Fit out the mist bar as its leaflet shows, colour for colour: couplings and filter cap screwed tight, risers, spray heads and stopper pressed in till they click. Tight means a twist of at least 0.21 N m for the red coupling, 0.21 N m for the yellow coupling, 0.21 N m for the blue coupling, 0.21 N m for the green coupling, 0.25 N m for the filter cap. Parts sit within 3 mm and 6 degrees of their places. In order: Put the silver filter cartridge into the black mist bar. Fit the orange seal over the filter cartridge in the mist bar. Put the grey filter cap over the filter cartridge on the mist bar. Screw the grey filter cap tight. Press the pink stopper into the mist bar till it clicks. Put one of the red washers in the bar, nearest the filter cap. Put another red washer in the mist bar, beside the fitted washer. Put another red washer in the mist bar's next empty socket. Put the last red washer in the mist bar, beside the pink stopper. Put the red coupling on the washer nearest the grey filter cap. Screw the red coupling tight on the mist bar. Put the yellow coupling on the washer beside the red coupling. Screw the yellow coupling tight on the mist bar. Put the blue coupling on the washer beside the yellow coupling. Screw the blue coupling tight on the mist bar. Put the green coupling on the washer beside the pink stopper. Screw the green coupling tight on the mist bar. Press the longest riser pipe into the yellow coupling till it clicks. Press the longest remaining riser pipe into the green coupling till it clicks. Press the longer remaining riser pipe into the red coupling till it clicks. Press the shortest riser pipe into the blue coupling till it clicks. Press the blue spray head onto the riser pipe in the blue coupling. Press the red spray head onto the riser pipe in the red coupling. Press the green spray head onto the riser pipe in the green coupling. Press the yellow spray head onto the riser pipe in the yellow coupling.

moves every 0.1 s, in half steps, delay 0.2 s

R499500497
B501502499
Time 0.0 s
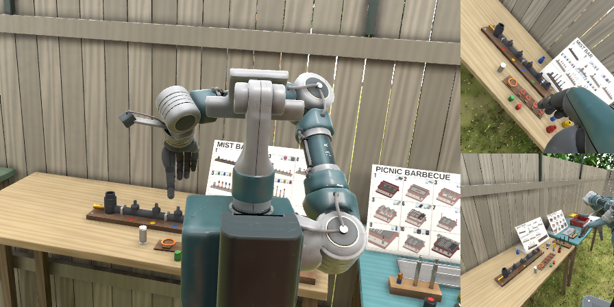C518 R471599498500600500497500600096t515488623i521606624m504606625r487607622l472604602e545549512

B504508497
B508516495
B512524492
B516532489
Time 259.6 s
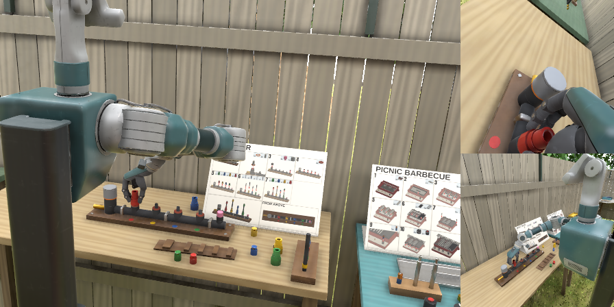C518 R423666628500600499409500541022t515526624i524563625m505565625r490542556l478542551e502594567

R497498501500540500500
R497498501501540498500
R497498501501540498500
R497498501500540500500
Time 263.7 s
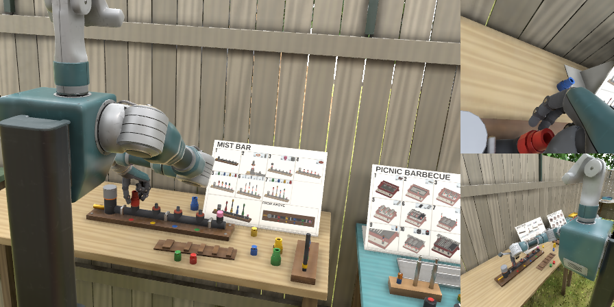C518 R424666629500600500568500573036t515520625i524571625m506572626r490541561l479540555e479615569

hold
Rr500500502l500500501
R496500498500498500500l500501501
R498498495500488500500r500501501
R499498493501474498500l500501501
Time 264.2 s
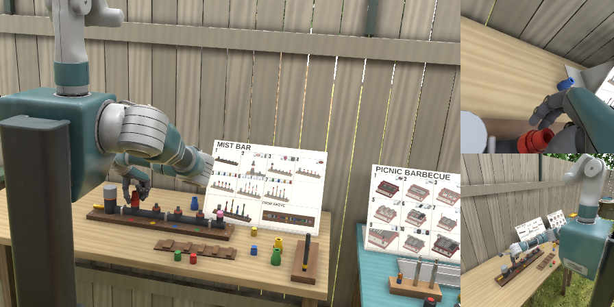C518 R424666629500600500568500573036t515521625i524572625m506572626r490539565l479538558e479615569

R499498493503452499500e547480492
R497500496500432500500e563472487
R498498499499416502500e574466481
R498498499499404502500e576460478
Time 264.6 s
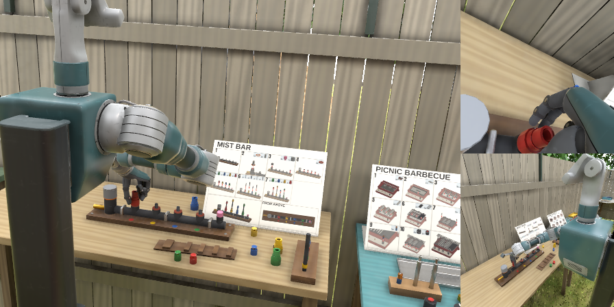C518 R423666628501600500553500585036t515521625i524572625m506572626r490540566l479539559e484613568

R499498497500398500500e572454478
R499498497500396500500e559448485
R496498498501404503500e543444495
R496498500501412503500e526430511
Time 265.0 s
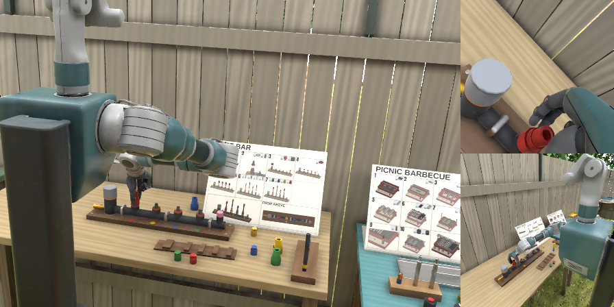C518 R424666628501600499491501600036t515521625i524572625m506572626r490540566l479539559e499605565

R498498499499420502500
R499498502499430502500
R499496502501438503500
R499498502502440501500
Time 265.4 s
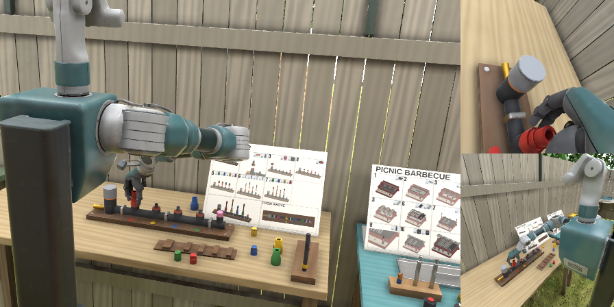C518 R423666627501600500432501574036t515521625i524572625m506572626r490540566l479539559e505592566

R498498499500434500500e483536503
R495498497500430500500e471562499
R496498498499426502500
R499500497500414500500
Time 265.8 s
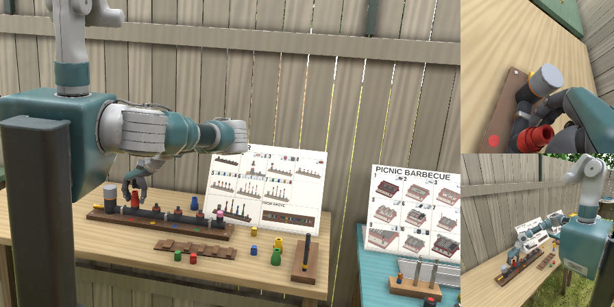C518 R424666628501600500407501537036t515521625i524572625m506572626r490540566l479539559e502591568

R496502498500402500500
R496500498500398500500
R496498498500402500500
R496496498501422498500e413484539
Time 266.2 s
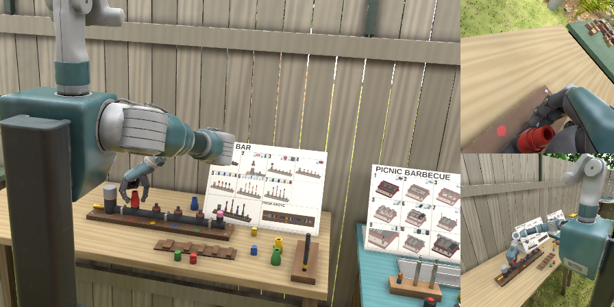C518 R424666628500600500402500478036t515521625i524572625m506572626r490540566l479539559e491599572

R498496499501446498500
R501498498501472498500
hold
hold
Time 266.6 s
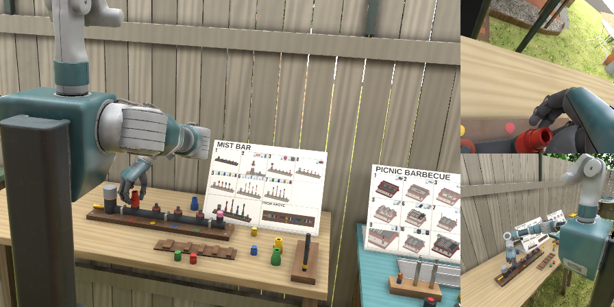C518 R423666628499600500429499429036t515521625i524572625m506572626r490540566l479539559e475597579

hold
Rt500504500i500498500m500496500
Rt500506500i500496500m500494500
R498498499501500498500
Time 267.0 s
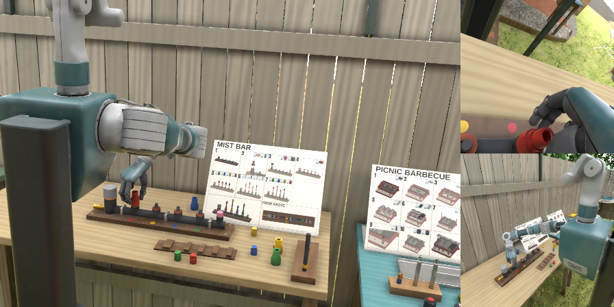C518 R424666628499600500432499426036t515521625i524572625m506572626r490540566l479539559e474597580

Rt500502500i500496501m500494500
Rt500499500i500496501m500499500
R497500496i500495500
Ri500493499m500500499
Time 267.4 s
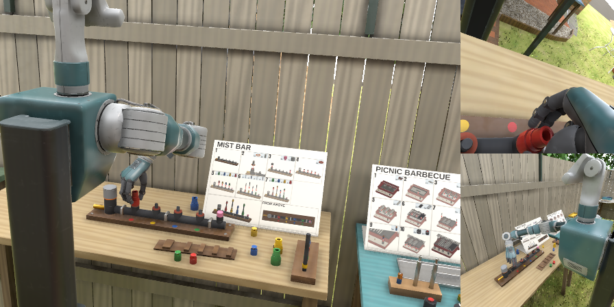C518 R424666628500600500432500426028t515525625i524569625m506567626r490540566l479539559e474597580

Rt500502499i500497499m500498499
Rt501513497i499494498m500494498r500500499l500500499
Rt501519495i498492498m500491497r500500497l500500497
Rt501519495i498491497m500491497l501500497
R499498497500502500500t502521494i498489497m500490496r500500497
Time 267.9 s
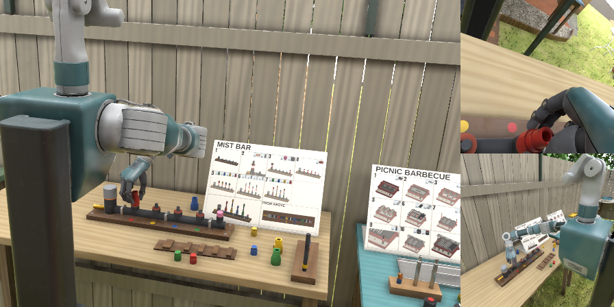C518 R423666628500600500432500426025t515525624i524564625m506566625r490540565l479539559e474597580

R499498497500506500500r500500497l501501498
R498498499500512500500l500500498
R496498498500520500500r500500497l500500498
R496498498500526500500r500500497l500500498
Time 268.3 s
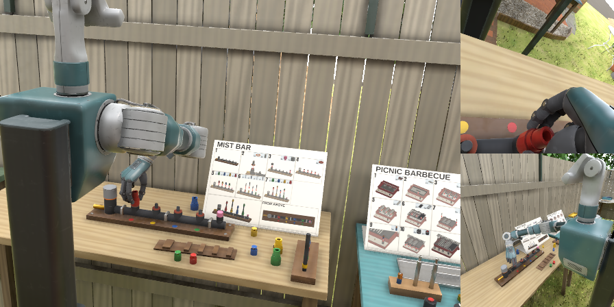C518 R424666628500600500430500428023t515526624i524564625m507566625r490540562l479540556e474597580

R496498498500534500500
R496498498500538500500m499490496r500501497l500501498
R497500496500538500500e539500484
R496500498500538500500
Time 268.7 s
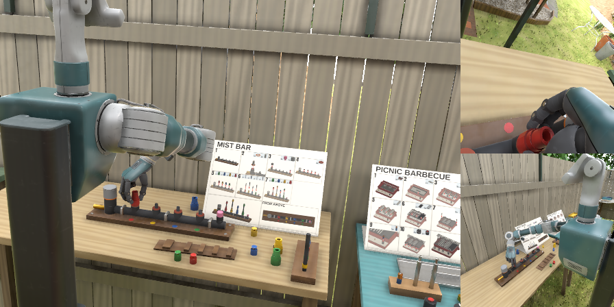C518 R423666628500600500417500444023t515526624i524564626m507566625r490540559l479540553e480598577

R496498498500540500500i498490497r499501499l500501499
R496498498502540501500
R496498498502538501500
R496498498500538500500r500501499l500501499
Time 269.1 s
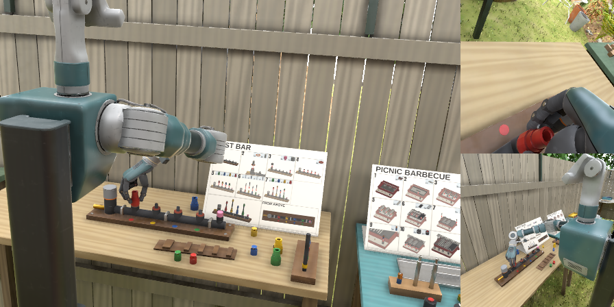C518 R423666628500600500405500470023t515526624i524564625m506565625r490541557l479541552e488598574

R496498498500540500500
R498498499500540500500
R496498498500538500500e526488488
R496498498500538500500
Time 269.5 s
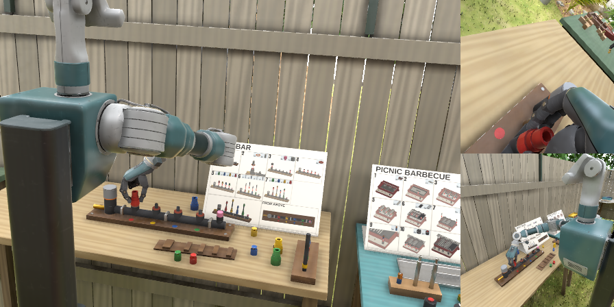C518 R423666628500600500400500497023t514526624i524564625m506565625r490542556l478542551e495599570

R496498498500540500500
R496498500500540500500
R496498500501538498500
R496498500501538498500
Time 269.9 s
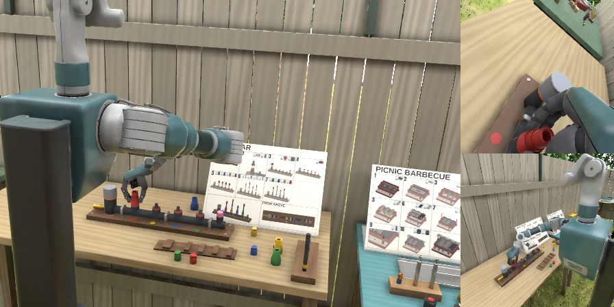C518 R423666628500600499403500525023t514526624i524564625m506565625r490542556l478542551e500596568

R497498501502540501500t504523493i498489496m500490496r500501500
R497498501502540501500t504526492i498488496m500489496
R496498500500540500500t505529490i498486495m500487495
R496498500500540500500t504529490
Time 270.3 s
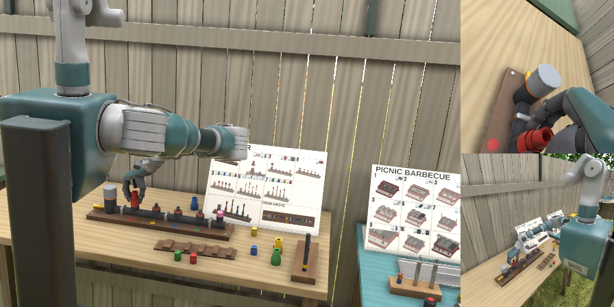C518 R423666628500600500414500551023t515526624i524563625m506565625r490543556l478542551e503594566

R496498500500540500500
R496498500500540500500
R496498500500540500500e498518495
R496498500500540500500e496518496
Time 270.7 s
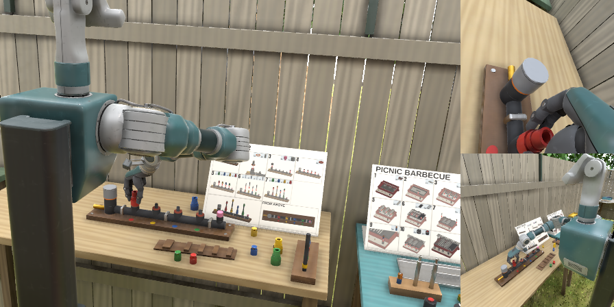C518 R423666628500600500431500573022t515526624i525562625m506564625r490543556l478542551e505594565

R496498500501540498500
R496498500501540498500
R496498500500538500500t506530489i497488496
R497498501500538500500
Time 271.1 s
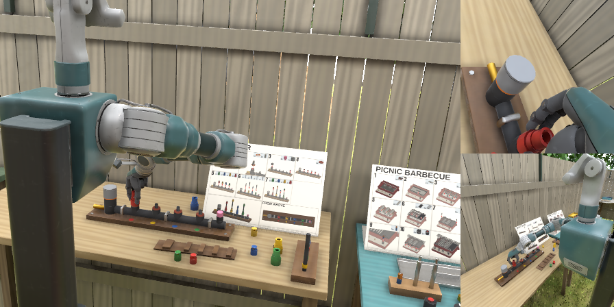C518 R423666628500600500454500589022t514526624i525562625m506564625r490543556l478542551e504598564

R497498501500540500500
R496498500501540498500
R496498500501540498500
R496498500498540499500e474514512
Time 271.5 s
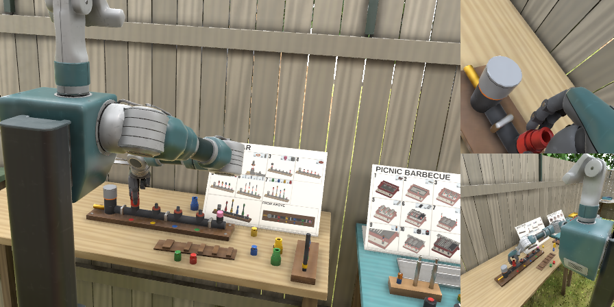C518 R423666628499600500481500598022t515526624i524563625m506564625r490543556l478542551e501603564

R497498501498540499500e474512512
R497498501501540498500e470514512
R497498501501540498500e469516509
R497498501500540500500e468514511
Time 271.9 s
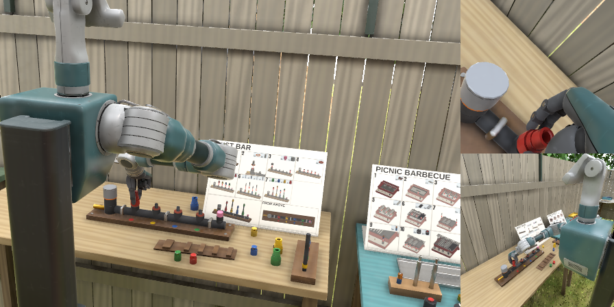C518 R423666628500600500508500600022t514526624i524563625m506564625r490543556l478542551e496607565

R497498501498540499500
R497498501498540499500t507529490
R497498501499540497500
R497498501501540498500
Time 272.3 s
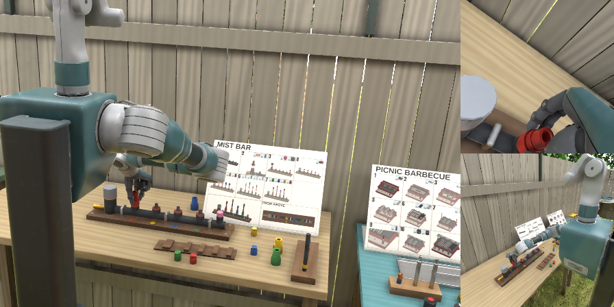C518 R423666628499600500536500593022t514526624i524563625m506564625r490543556l478542551e490610567

R497500501500540500500
R497498501498540499500
R497498501498540499500e461506512
R497500501499538497500
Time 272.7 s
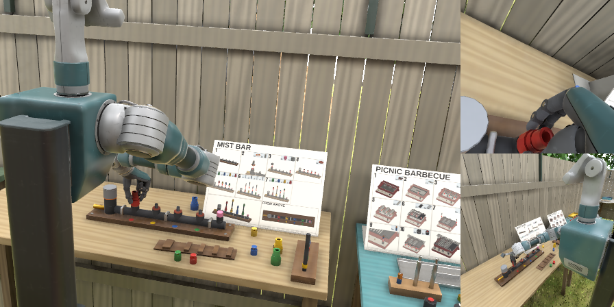C518 R424666628499600500560500580022t515526624i524563625m506564625r490543556l478542551e483614568

R497498501501536498500
R497498501500532500500
R497498501500524500500
R497498501498516499500
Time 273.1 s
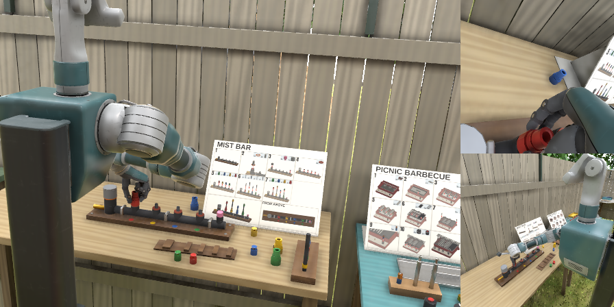C518 R424666628500600501579500561022t515526624i524563625m506564625r490543556l478542551e476615570

hold
hold
Rt505521494i498491497m500491496
Rt501506499i499497499m500497499
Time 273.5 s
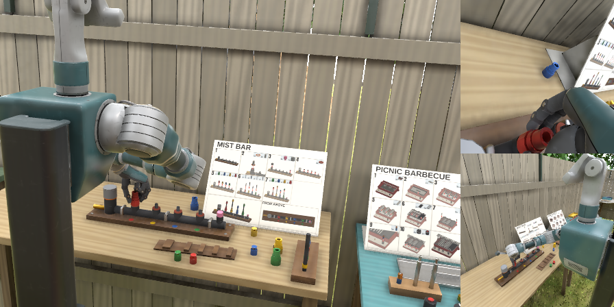C518 R424666628500600500585500553022t515526624i524563625m506564625r490543556l478542551e472617570

Rt500499500i500501500m500501500
Rt500499500i500502500m500501500
Rt501499500i500502500m500502500
R496500498t501499500i500503500m500502500
Rt501495500i500507500m500506500r500499502l500499501
Rt501496500i500507500m500507500r500497503l500498504
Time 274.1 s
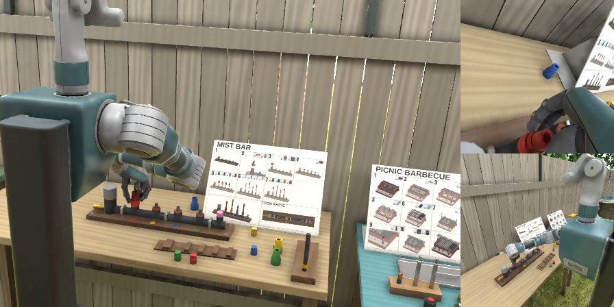C518 R424666629500600500585500553027t514523625i524564625m506567625r490543556l478542551e472616570

Rt501498500m500504500r500498506l501497504
Rt500501500l501498505
R499500497r500500503
Rr500500502
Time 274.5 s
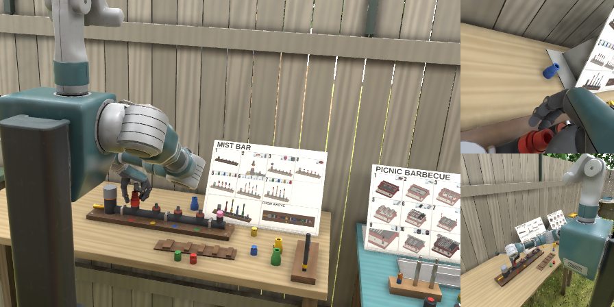C518 R423666629500600500585500553038t515519625i524572625m506573625r490541559l478540554e472616570

Rt500501500r500500502l500500502
Rr500500502
Rm501500500r500500502l500500502
R499500497500498500500r500500502l500500502
R498500495500486500500
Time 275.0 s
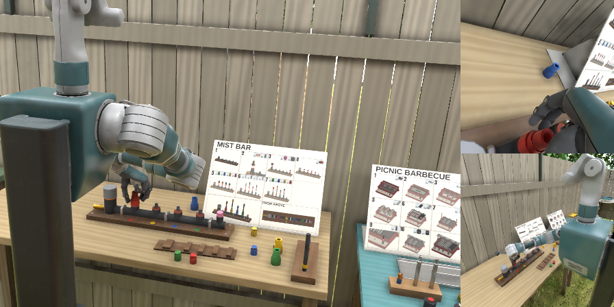C518 R423666629500600500585500553036t515521625i524572625m506573625r490541564l479539558e472616570

R499500493500468500500
R499500493500448500500e553484493
R500500496500430500500e567474491
R500498500502414501500e579468486
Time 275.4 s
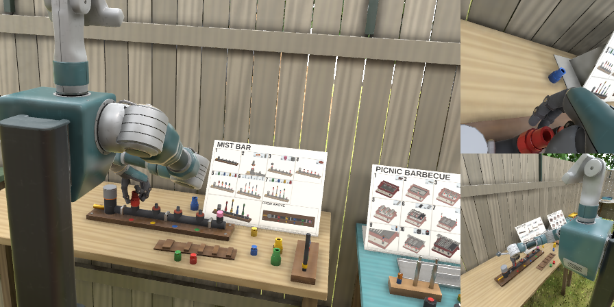C518 R424666628500600500575500566036t515521625i524572625m507573625r490541566l479539560e475616570

R498498499500404500500e584466480
R499500497500402500500e581462478
R497500496499402502500e573456479
R496498498499400502500e563452482
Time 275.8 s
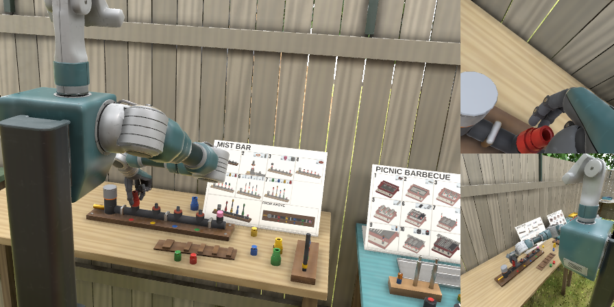C518 R424666628501600500523500597036t515521625i524572625m507573625r490541566l479539560e490610567

R498498499501402503500e548446489
R498498499501412503500
R498498499499422502500e515434514
R497498501499428502500e502438523
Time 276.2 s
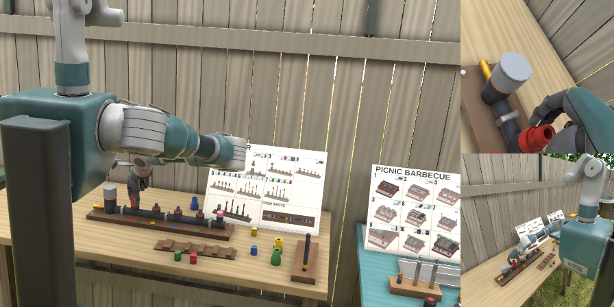C518 R424667628501600500455501589036t515521625i524572625m507573625r490541566l479539560e503600564

R498496504499434502500e495456520
R499498502500438500500
R497498501502436501500e487522504
R496498498501428503500e477558497
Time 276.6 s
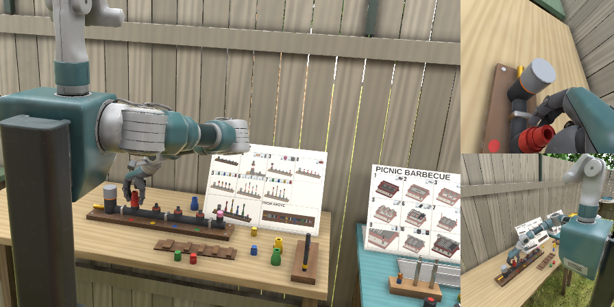C518 R424667628501600499418501557036t515521625i524572625m507573625r490541566l479539560e504589567

R496498498499422502500e464560504
R496500498500414500500e444538521
R496500498500406500500e427516539
R496498498500402500500
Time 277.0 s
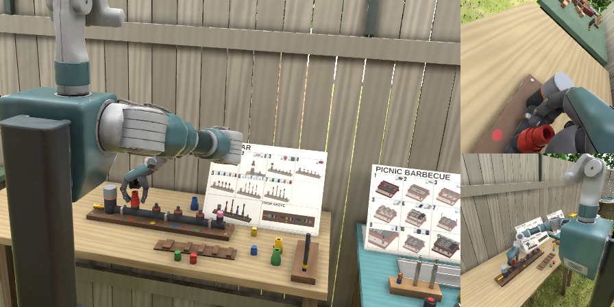C518 R424666628500600500400500509036t515521625i524572625m507573625r490541566l479539560e500597568

R496498498501402498500
R496498498501416498500
R498498499501438498500
R501498498501464498500
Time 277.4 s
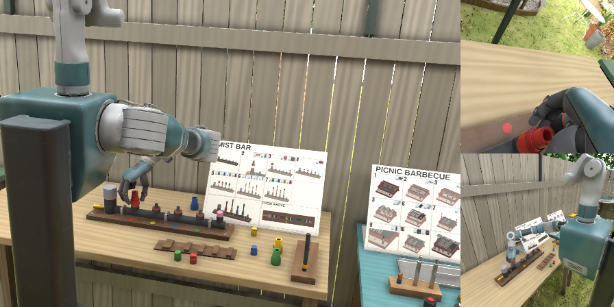C518 R423666628499600500417499444036t515521625i524572625m507573625r490541566l479539560e483599576

R501498498499484497500
hold
hold
Rt500502500i499499500m500499500
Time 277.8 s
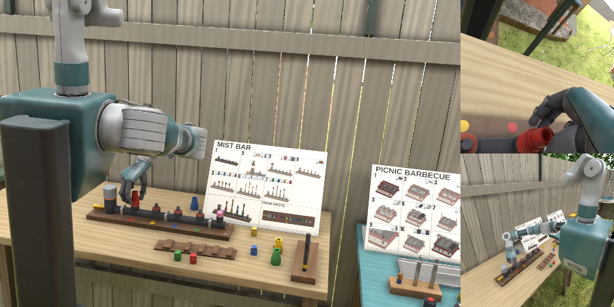C518 R424666628500600500432499426036t515521625i524572625m507573625r490541566l479539560e474598580

Rt500506500i499495500m500495500
hold
Rt500506500i500495500m500495500
Rt500500499i500495500m500495500
Ri500495500m500499500
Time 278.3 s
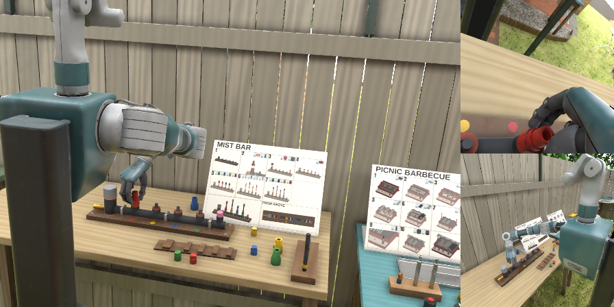C518 R424666628500600500432500426028t515525625i523568625m507568625r490541566l479539560e473598580

Rt501510498i500497499m499496499
Rt502522495i499493498m499493497r500500498l501500498
Rt503531490i498489496m499488495r500500497
Rt503530489i498487495m500487494l501500497
Ri498486495m500486494r500500497l501500497
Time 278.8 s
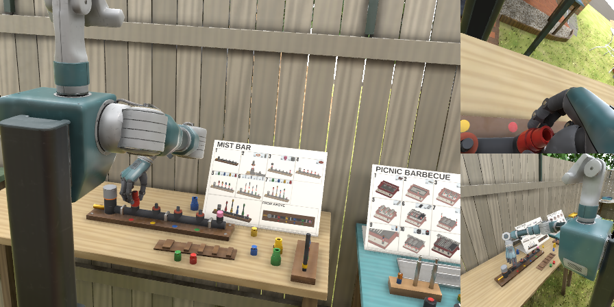C518 R424666628500600500432500427024t515527624i524566625m506567626r490541565l479539559e473598580

Rr500500497
Rt502529490l500500498
Rr500500497l500500498
R497500496500504500500
R497500496500510500500r500501497l500501498
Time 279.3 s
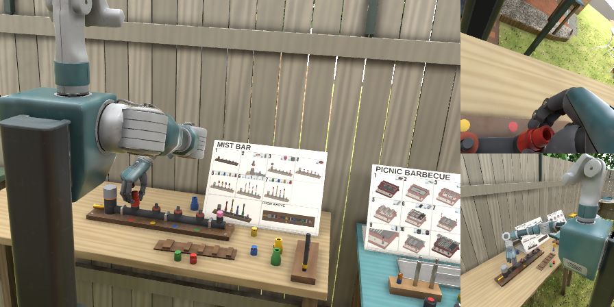C518 R424666628500600500432500427023t516528624i523566625m507566625r490541561l479539555e473598580

R497500496500518500500
R496500498500524500500e523498494
R496498498500530500500t503529489i498487496r499501498l500501499e531498491
R496498498500536500500e537502485
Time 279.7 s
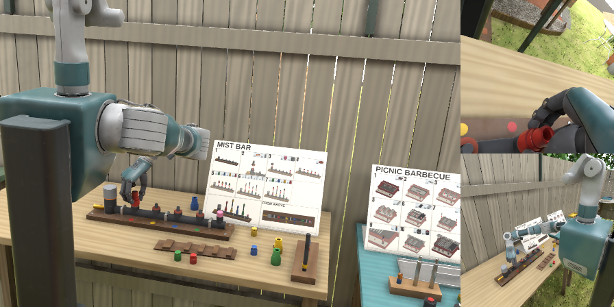C518 R424666628500600500426500433023t515528625i524565625m507566625r490541558l479540553e476598579

R496500498502540501500
R496500498502540501500r500501499l500501499
R496498498500540500500
R496500500500540500500
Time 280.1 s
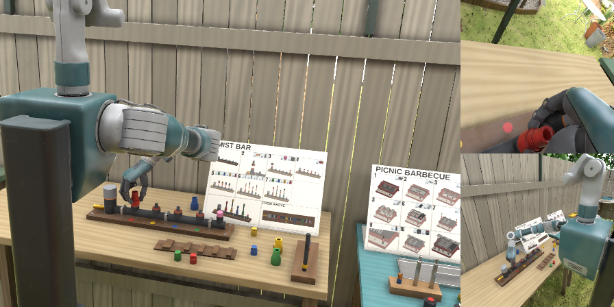C518 R424666628500600500411500454023t515528624i524565625m507566625r490542556l478541552e484598576

R496500500500540500500
R496498500500540500500e531496482
R496498500500538500500e530494484
R496498500502538501500e530494484
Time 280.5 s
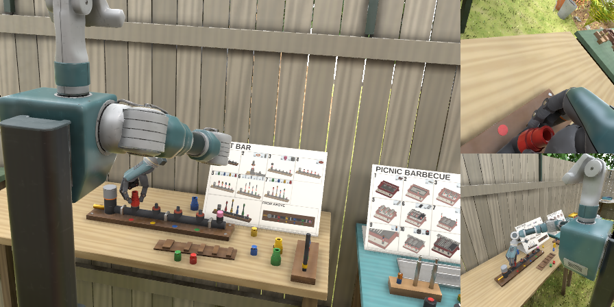C518 R424666628500600500402500481023t515528624i523565625m507566625r490543556l478542551e491599572

R496498500502540501500e528494485
R496498500502540501500
R496498500500540500500
R495500502500540500500
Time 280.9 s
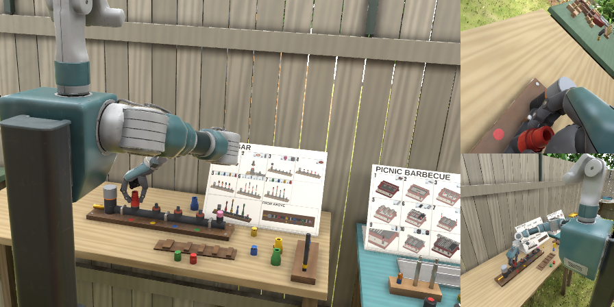C518 R424666628500600500400500510023t515528624i523565625m507566625r490543556l478542551e498598569

R495500502500540500500
R495498502503540499500
R495498502503538499500
R496498503502538501500e510482498
